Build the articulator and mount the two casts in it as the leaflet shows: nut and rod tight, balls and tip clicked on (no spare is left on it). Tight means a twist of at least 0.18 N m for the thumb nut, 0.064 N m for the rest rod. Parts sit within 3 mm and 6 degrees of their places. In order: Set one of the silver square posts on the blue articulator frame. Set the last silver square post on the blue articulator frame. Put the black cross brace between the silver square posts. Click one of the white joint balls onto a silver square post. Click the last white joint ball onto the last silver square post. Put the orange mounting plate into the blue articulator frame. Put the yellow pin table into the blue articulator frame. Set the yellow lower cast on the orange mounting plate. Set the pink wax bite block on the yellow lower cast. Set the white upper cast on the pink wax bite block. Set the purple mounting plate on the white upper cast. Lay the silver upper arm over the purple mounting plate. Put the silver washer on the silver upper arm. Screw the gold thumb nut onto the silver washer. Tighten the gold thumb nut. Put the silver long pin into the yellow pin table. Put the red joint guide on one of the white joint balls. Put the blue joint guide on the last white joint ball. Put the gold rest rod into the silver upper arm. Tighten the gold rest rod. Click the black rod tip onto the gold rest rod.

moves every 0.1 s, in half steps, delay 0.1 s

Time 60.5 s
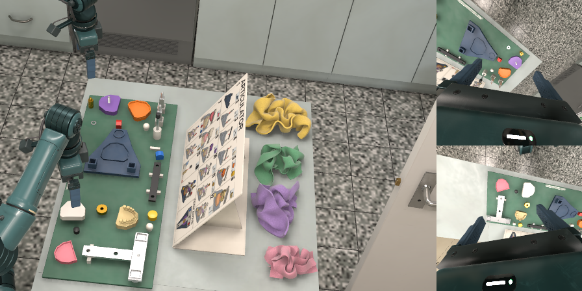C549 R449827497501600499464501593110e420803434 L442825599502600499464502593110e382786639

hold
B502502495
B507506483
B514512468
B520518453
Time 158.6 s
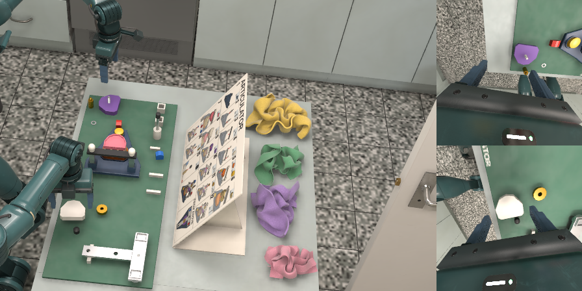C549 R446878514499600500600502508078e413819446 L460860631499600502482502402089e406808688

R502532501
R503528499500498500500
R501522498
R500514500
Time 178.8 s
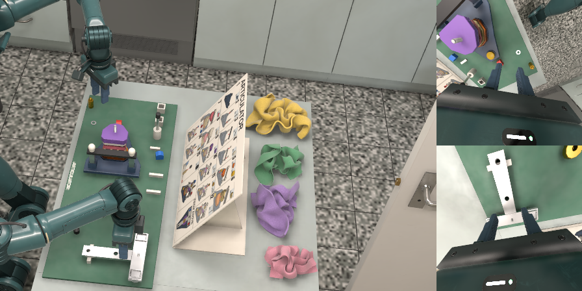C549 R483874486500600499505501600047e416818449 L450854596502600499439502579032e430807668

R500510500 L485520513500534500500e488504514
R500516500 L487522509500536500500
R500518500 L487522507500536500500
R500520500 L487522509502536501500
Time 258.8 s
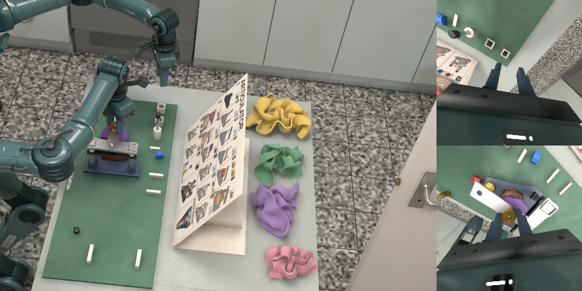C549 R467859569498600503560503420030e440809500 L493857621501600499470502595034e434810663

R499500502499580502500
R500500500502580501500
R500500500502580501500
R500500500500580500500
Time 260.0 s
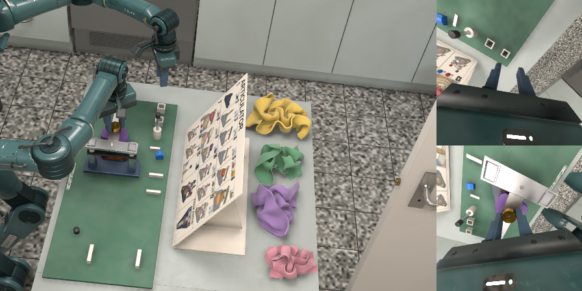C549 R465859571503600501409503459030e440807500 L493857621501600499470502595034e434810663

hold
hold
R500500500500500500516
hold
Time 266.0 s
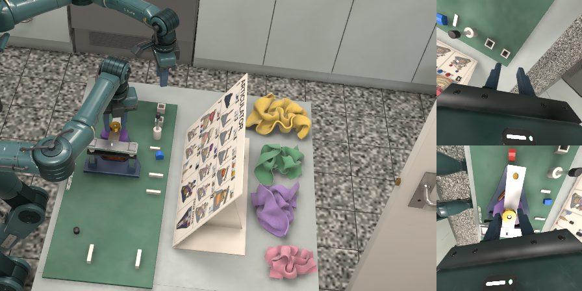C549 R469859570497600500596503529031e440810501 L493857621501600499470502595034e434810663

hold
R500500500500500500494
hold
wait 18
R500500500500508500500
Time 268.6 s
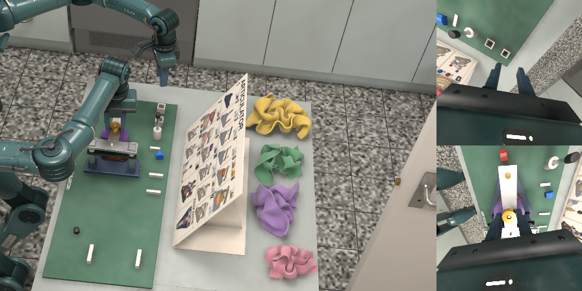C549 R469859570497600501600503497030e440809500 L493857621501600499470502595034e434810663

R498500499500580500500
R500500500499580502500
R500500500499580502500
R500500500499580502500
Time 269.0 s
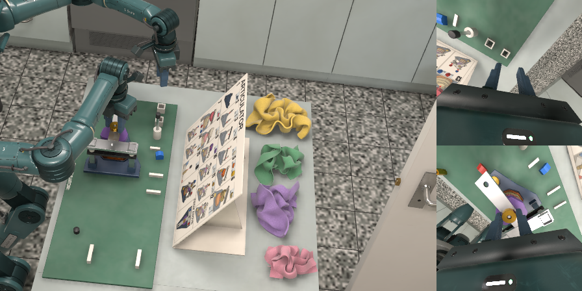C549 R468859569498600503580503441030e440809500 L493857621501600499470502595034e434810663

R500500500500580500500
R500500500500580500500
R500500500499580502500
R498500499499580502500
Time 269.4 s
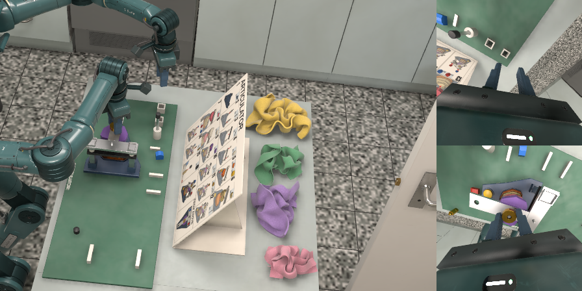C549 R467859569500600503534503406030e440808500 L493857621501600499470502595034e434810663

R498500499500582500500
R500500500500582500500
R500500500502576501500
R500500500502556501500
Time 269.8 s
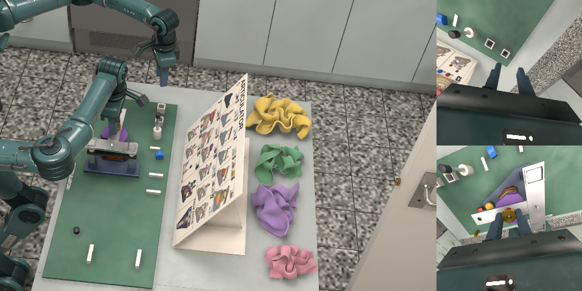C549 R465859569501600503468503405028e440807500 L493857621501600499470502595034e434810663

R500500500500536500500
R502500501500528500494
R503500499500528500500
R500500500500528500500
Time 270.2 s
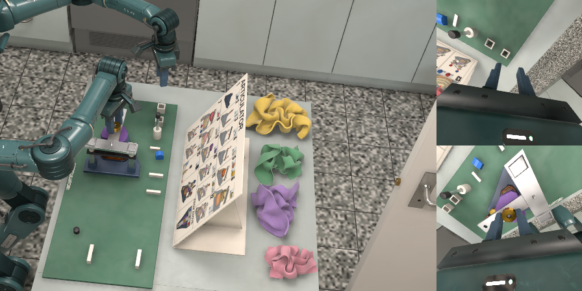C549 R465859570502600503449503414029e440807500 L493857621501600499470502595034e434810663

R500500500500528500500
R500500500500528500504
R500500500502528501500
R500500500500494500500
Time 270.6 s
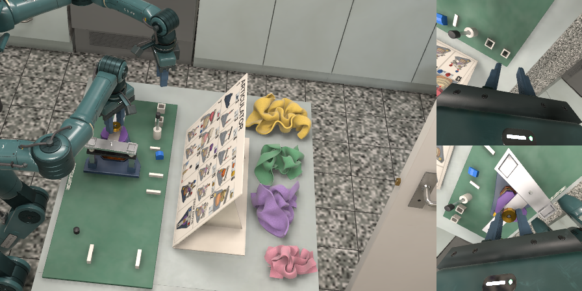C549 R465859570502600502433503426030e440807500 L493857621501600499470502595034e434810663

hold
hold
hold
hold
R500500500500500500516
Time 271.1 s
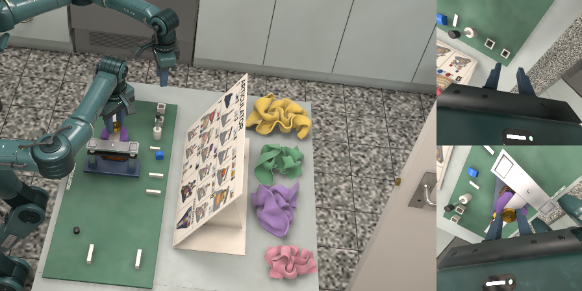C549 R465859570502600502436503423030e440807500 L493857621501600499470502595034e434810663

hold
hold
hold
hold
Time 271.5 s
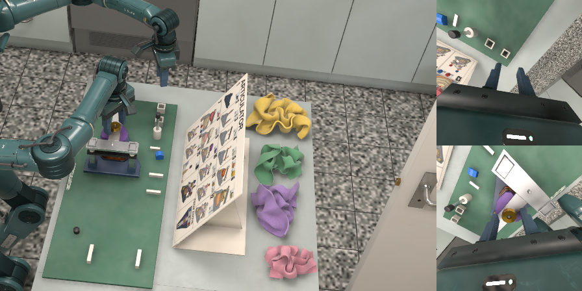C549 R465859570502600502436503423046e440807500 L493857621501600499470502595034e434810663

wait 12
R500500500500494500500
R500500500500472500500
R500500500500450500500
R502500501500440500500
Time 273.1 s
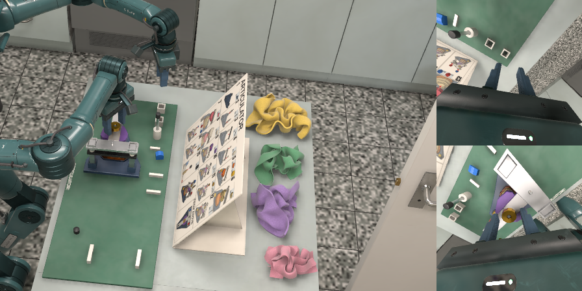C549 R465859570501600502448503415046e440807500 L493857621501600499470502595034e434810663

R502500501500438500500
R500500500500438500500
R500500500501444498500
R501500498501466498500
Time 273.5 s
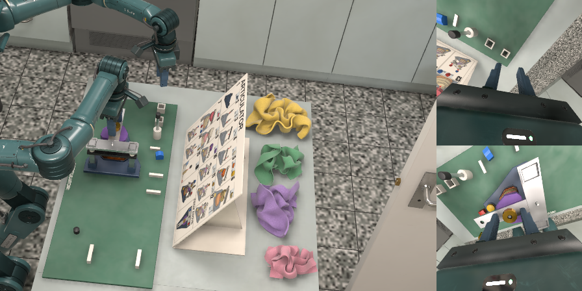C549 R466859569500600503491503400046e440808500 L493857621501600499470502595034e434810663

hold
hold
hold
hold
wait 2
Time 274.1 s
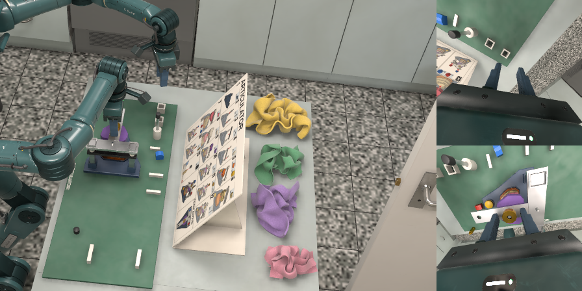C549 R466859569501600503501503400046e440808500 L493857621501600499470502595034e434810663

R500500500500500500460
R500500500500500500460
R500500500500500500460
R500500500500500500466
hold
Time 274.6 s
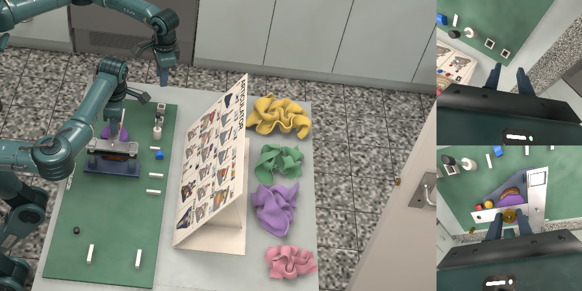C549 R466859569501600503501503400030e440808500 L493857621501600499470502595034e434810663

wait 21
R500500500500502500500
R500500500500510500500
R500500500500518500500
R500500500499522502500
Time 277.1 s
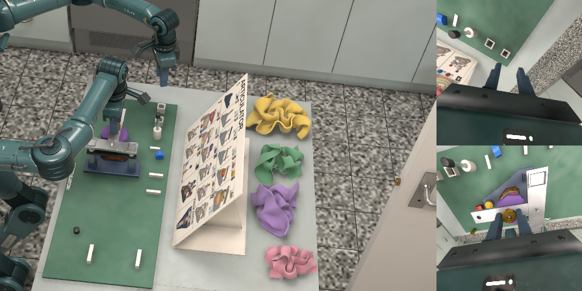C549 R466859569501600503495503400029e440808500 L493857621501600499470502595034e434810663

R499500502499524502500
R500500500500524500500
R500500500500520500500
R502500501500516500500
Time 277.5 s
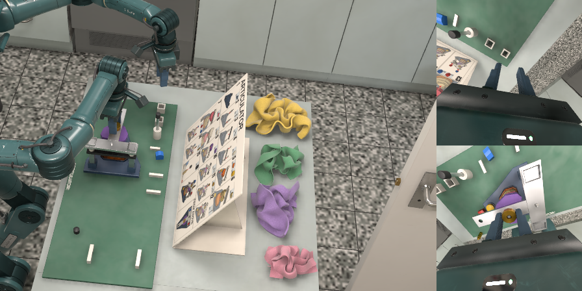C549 R466859569501600502478502402029e440807500 L493857621501600499470502595034e434810663

R502500501502510501500
R500500500502508501500
R500500500500506500500
R500500500501506498500
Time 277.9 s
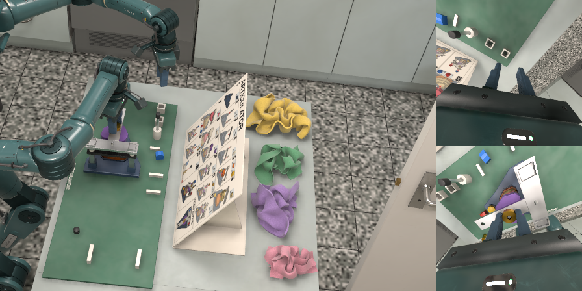C549 R466859569501600502472502404028e440807500 L493857621501600499470502595034e434810663

R500500500501506498500
R500500500500508500500
R499500502500508500500
R499500502500510500500
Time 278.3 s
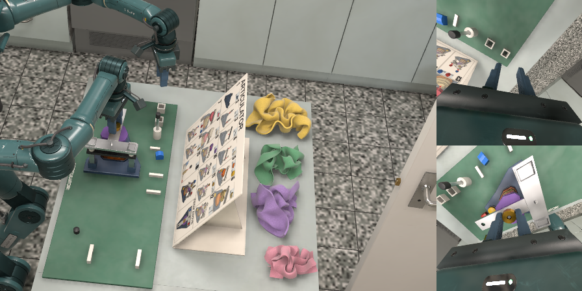C549 R466859569501600502467502406028e440807500 L493857621501600499470502595034e434810663

R499500502502516501500
R500500500502520501500
R500500500500494500500
hold
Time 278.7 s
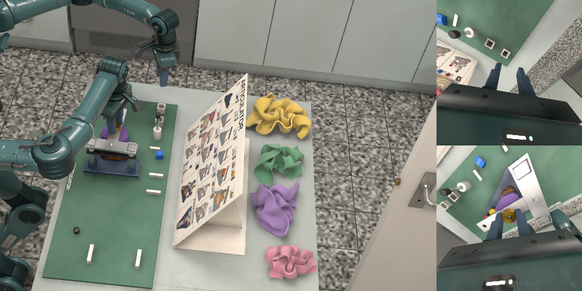C549 R466859570501600502463502407028e440807500 L493857621501600499470502595034e434810663

hold
hold
hold
R500500500500500500518
hold
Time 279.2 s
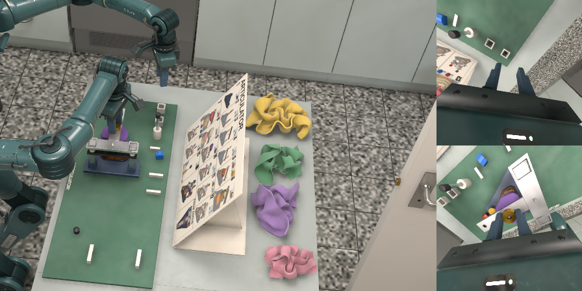C549 R466859569501600502465502406031e440807500 L493857621501600499470502595034e434810663

hold
hold
hold
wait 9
R500486500500492500500
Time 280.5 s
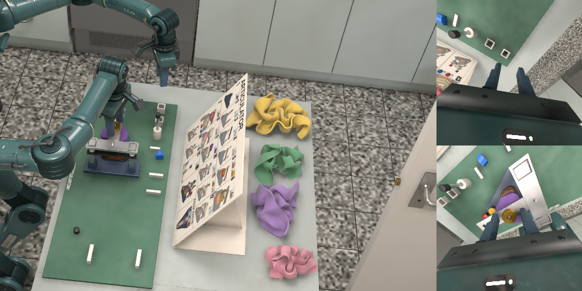C549 R466859569501600502465502406045e440807500 L493857621501600499470502595034e434810663

R498472499499482502487
R496466491499476502500
R494470481499470502500
R489482468499468502500
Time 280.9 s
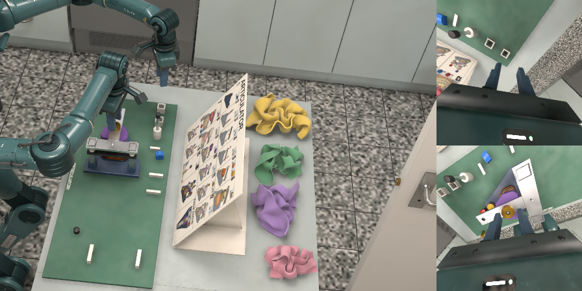C549 R465852566500600502485502401032e440804499 L493857621501600499470502595034e434810663

R487494458500466500500
R486502453500466500500
R486502453500466500500
R486502453498466499500
